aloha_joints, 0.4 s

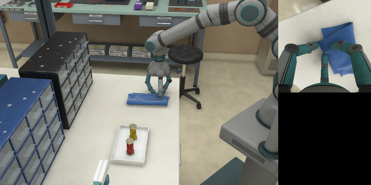R joints -28 18 25 81 7 59 -61, 530 233 21, -10 6 -99, 7 100 6, 38, tips 0 -30 178, 25 14 178, -24 14 178. Camera -307 1006 818, 65 -50 -57, -61 -79 -1
[-0.497, 0.314, 0.439, 1.411, 0.120, 1.037, -1.069, 0.20, 0.000, -0.030, 0.178, 0.025, 0.014, 0.178, -0.024, 0.014, 0.178]

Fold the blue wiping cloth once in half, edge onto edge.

[-0.536, 0.268, 0.453, 1.459, 0.068, 0.991, -1.000, 0.10, 0.000, -0.018, 0.179, 0.017, 0.010, 0.179, -0.016, 0.009, 0.179]
